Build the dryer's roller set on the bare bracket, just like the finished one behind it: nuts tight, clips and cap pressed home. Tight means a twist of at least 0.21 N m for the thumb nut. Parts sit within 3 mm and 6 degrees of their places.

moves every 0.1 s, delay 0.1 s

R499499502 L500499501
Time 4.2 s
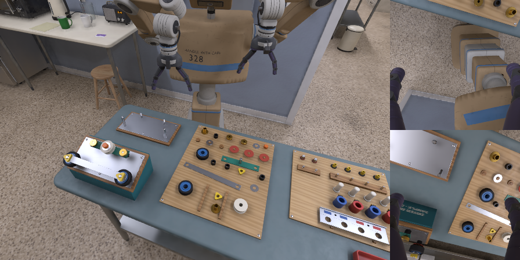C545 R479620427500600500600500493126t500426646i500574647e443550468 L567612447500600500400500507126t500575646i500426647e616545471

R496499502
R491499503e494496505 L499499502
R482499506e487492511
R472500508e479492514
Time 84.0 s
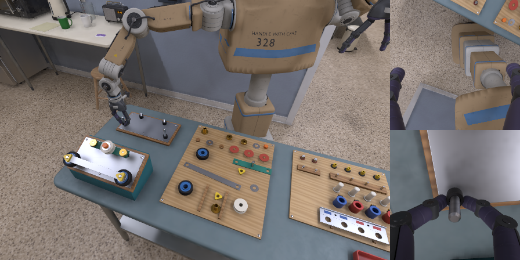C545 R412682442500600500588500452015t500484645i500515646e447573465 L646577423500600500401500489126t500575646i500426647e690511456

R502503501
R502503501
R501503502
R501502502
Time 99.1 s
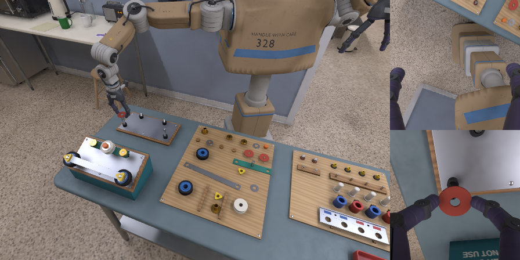C545 R413668443500600500587500451038t500473646i500527647e446569475 L646577423500600500401500489126t500575646i500426647e689511456

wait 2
R501498501
hold
R501499501
R502501501
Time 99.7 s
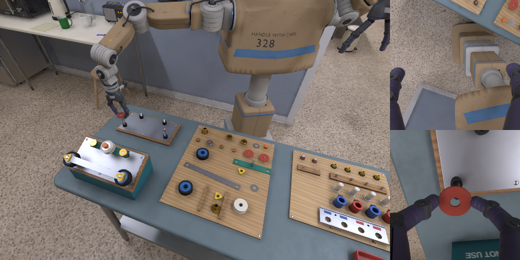C545 R412669443500600500587500451038t500473646i500527647e446569475 L646577423500600500401500489126t500575646i500426647e689511456

R503503502
R503503502
R502503502
R501504501
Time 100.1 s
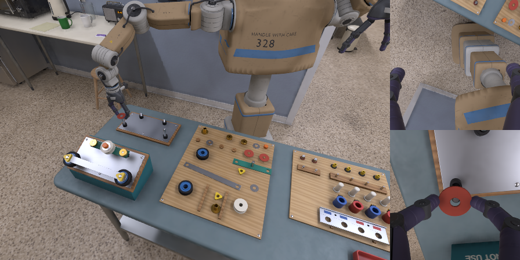C545 R413671443500600500587500451038t500473646i500527647e446570475 L646577423500600500401500489126t500575646i500426647e689511456

R501504501
R501504502
R501504502
R501504501
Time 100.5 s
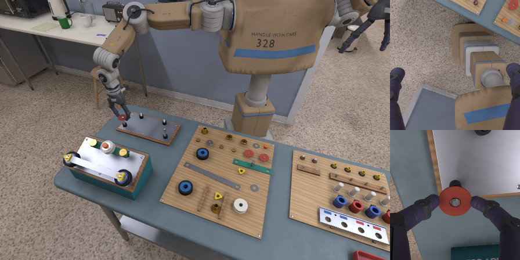C545 R413674443500600500587500451038t500473646i500527647e446570473 L646577423500600500401500489126t500575646i500426647e689511456

R501504501
R501504502
R501503502
R501503501
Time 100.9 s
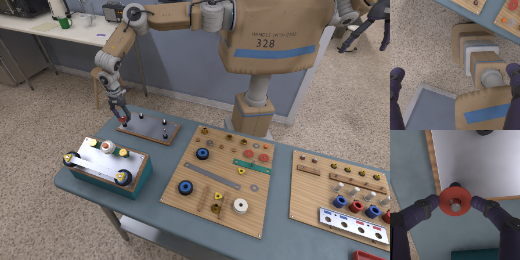C545 R413676443500600500587500451038t500473646i500527647e446571472 L646577423500600500401500489126t500575646i500426647e689511456

R501504501
R501504501
R501503501
R501503501
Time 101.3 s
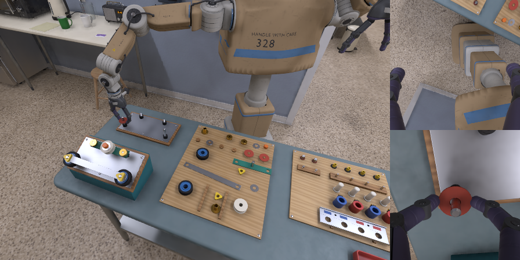C545 R413678443500600500587500451038t500473646i500527647e446572470 L646577423500600500401500489126t500575646i500426647e689511456

R501504501
R501504501e501499492
R501504501
R501504501
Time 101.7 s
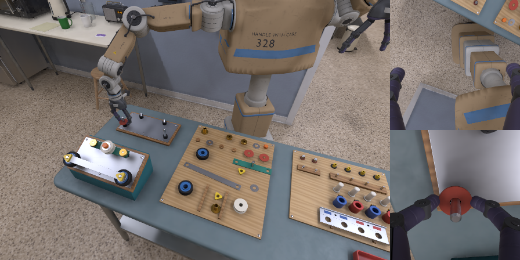C545 R413681443500600500587500451038t500473646i500527647e447572467 L646577423500600500401500489126t500575646i500426647e690510456

R501503502
R501503501
R501503501
R501502501
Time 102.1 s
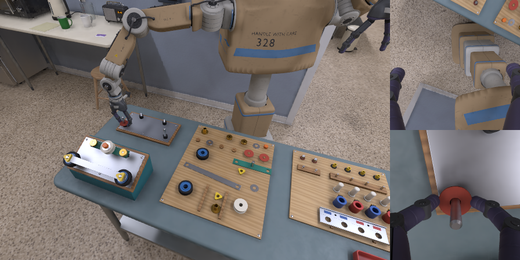C545 R413683443500600500587500451037t500473646i500527647e447572466 L646577423500600500401500489126t500575646i500426647e690511456

R501497501
Rt500509498i500492498
Rt500510498
Ri500492498
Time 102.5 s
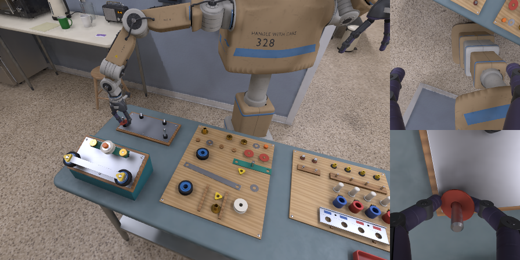C545 R413683443500600500587500451025t500476646i500518645e447572466 L645577423500600500401500489126t500575646i500426647e690511456

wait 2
Rt500506498i500495498
Rt500501500i500499500
Rt500498500i500502500
Rt500497500i500504500
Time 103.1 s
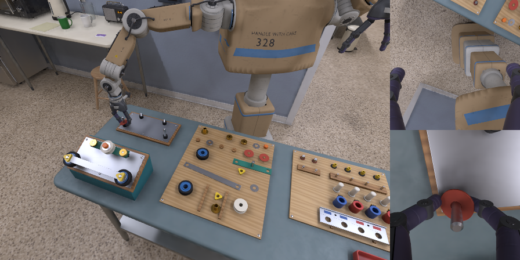C545 R413683443500600500587500451029t500474646i500519645e447572466 L646577423500600500401500489126t500575646i500426647e690511456

R501498501t500494499i500508500
Rt500486499i500516501
Rt500487500i500515501
Rt500493500
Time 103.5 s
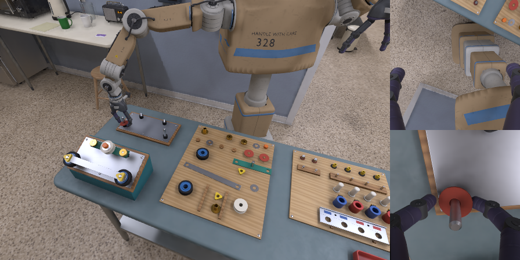C545 R413683443500600500587500451056t500461646i500534646e447572466 L646577423500600500401500489126t500575646i500426647e690511456

Rt500499500
Rt500502500
hold
Ri500501500
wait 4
R502498501
hold
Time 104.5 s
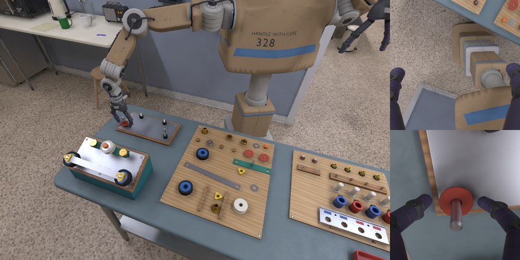C545 R413683443500600500587500451058t500462646i500537646e447572466 L646577423500600500401500489126t500575646i500426647e690511456

R502497501
hold
hold
R502493501
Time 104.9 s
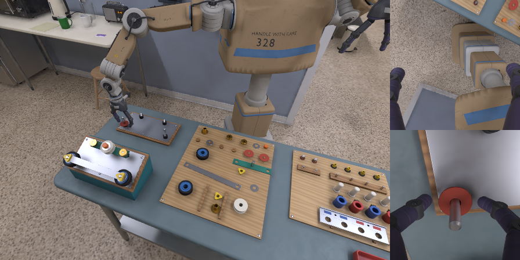C545 R413683443500600500587500451058t500462646i500537646e447572467 L646577423500600500401500489126t500575646i500426647e690511456

R502488500
R502483500
R501479501
R501477501
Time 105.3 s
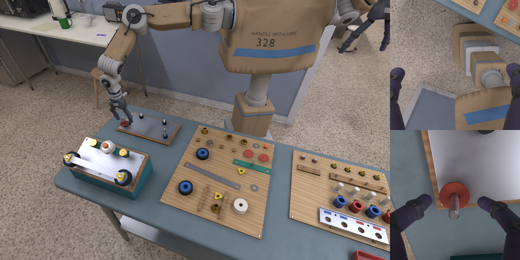C545 R413676443499600500587500451058t500462646i500537646e446570471 L646577423500600500401500489126t500575646i500426647e690511456

R501478501
R501481501
R501486501
R501492501
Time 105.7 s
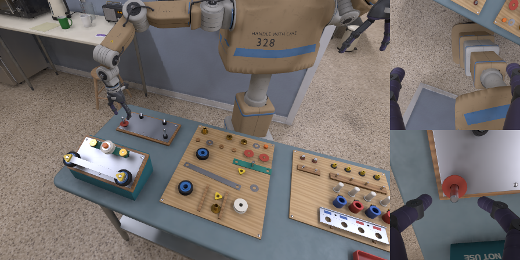C545 R413668443500600500587500451058t500462646i500537646e446568475 L646577423500600500401500489126t500575646i500426647e690511456

hold
hold
hold
hold
R504496501
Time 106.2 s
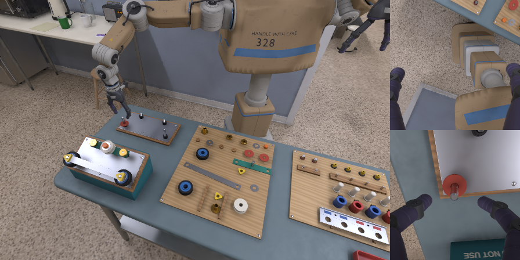C545 R413668443500600500587500451058t500462646i500537646e446568475 L646577423500600500401500489126t500575646i500426647e690511456

R507494500
R510492498
R513491497
R517490496500499500500
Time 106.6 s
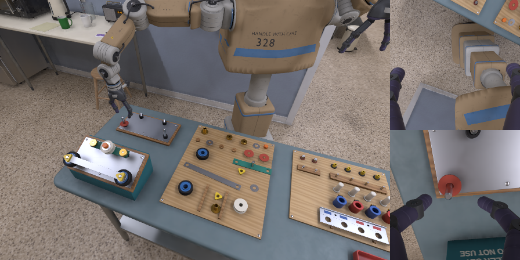C545 R418665442499600500587501451058t500462646i500537646e446566478 L646577423500600500401500489126t500575646i500426647e690511456

R520490496500498500500
R524493495500497499500
R528497494500496499500
R533499492500494500500
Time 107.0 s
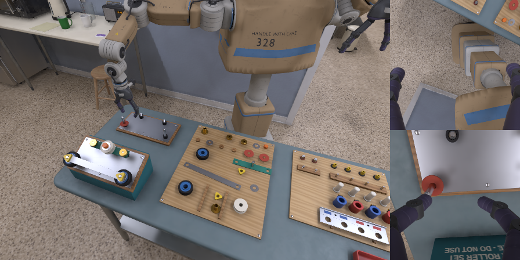C545 R427664439500600500589500455058t500462646i500537646e446565481 L646577423500600500401500489126t500575646i500426647e690511456

R535498490500494500500e500504500
R538498490500493499500 Le499500499
R540498490500493499500e499503494
R541499490500493499500
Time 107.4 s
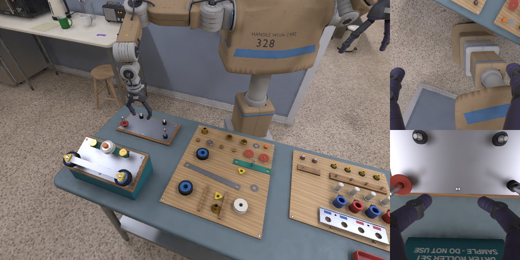C545 R446664433499600500594501466058t500462646i500537646e446566480 L646577423500600500401500489126t500575646i500426647e689511456

R541499490500493499500
R541499489500493499500
R543500488500493500500
R542500488500493500500
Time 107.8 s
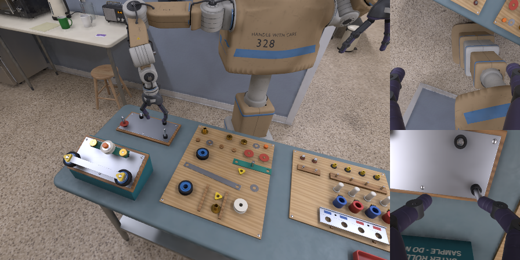C545 R461664428499600500597501475058t500462646i500537646e446568472 L646577423500600500401500489126t500575646i500426647e689511456

R542499488500492499500
R542499489500492499500
R542499490500493499500e507505465
R540499490500493500500
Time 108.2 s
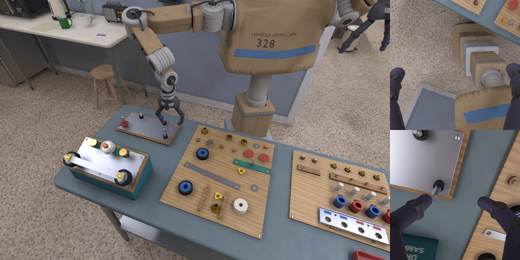C545 R482664422500600500599500487058t500462646i500537646e448571458 L646577423500600500401500489126t500575646i500426647e689511456

R542499490500493500500
R542500490500493500500e517506460
R541499489499492499500 Le498501500
R541500490500492499500e523502459
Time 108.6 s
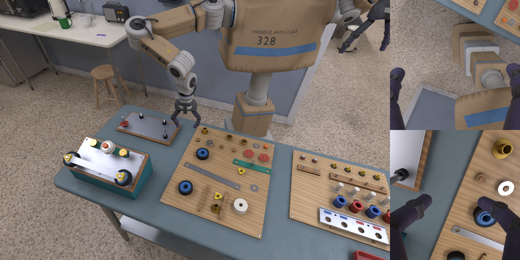C545 R500665417500600500600500499058t500462646i500537646e455575440 L646578423500600500401500489126t500575646i500426647e690510455

R541500490500493500500e529493454
R541498488499493500500
R543500489500493500500e537497461
R543500489500493500500e540493464 Le500500498
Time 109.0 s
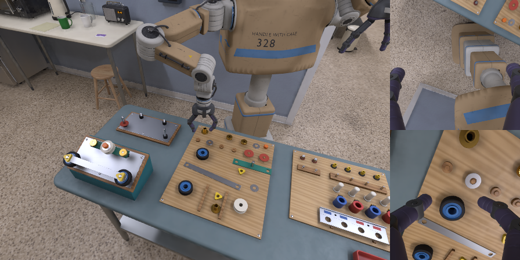C545 R515665412500600500600500509058t500462646i500537646e469573422 L646577423500600500401500489126t500575646i500426647e690510456

R543500489500493500500
R541500491500493500500
R542499491500493499500e540500478
R542500490500492499500
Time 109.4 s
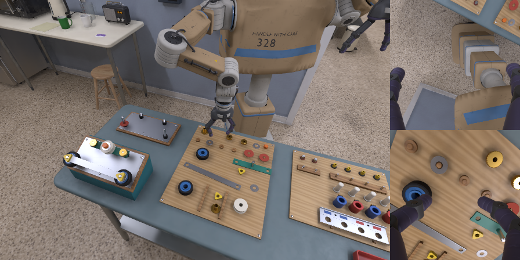C545 R534666407500600500598500519058t500462646i500537646e488572409 L646577423500600500401500489126t500575646i500426647e689511456

R540501489500492500500
R537506490500493500500
R535511491499494499500
R529514493499494499500
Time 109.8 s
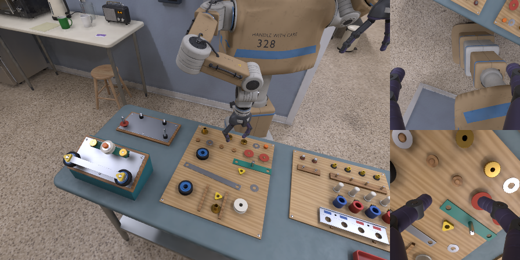C545 R551669401500600500595500530058t500462646i500537646e504575403 L646577423500600500401500489126t500575646i500426647e689511457

R524515494499495499500
R520514495499497499500
R516513496499498500500
R513510496
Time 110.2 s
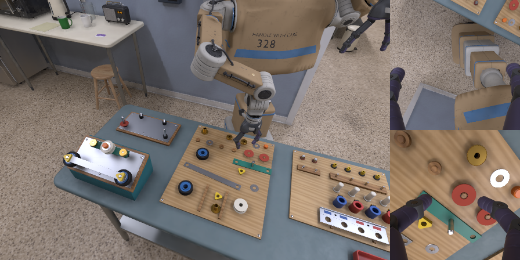C545 R560676399500600500594500535058t500462646i500537646e515580403 L646577423500600500401500489126t500575646i500426647e689511457

R511507497
R508504498
R506503499
hold
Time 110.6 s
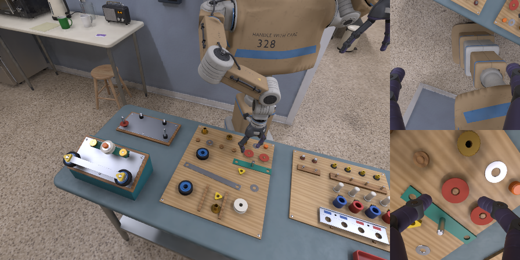C545 R565679397500600500593500536058t500462646i500537646e519582403 L646577423500600500401500489126t500575646i500426647e689511457

hold
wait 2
R499499501
R498500501
hold
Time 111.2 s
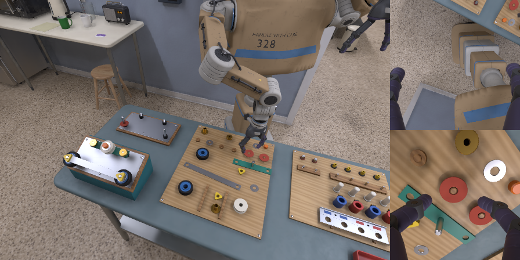C545 R564679397500600499593500535058t500462646i500537646e519582403 L646577423500600500401500489126t500575646i500426647e689511457

hold
hold
R499501502 Le502496495
R498504502
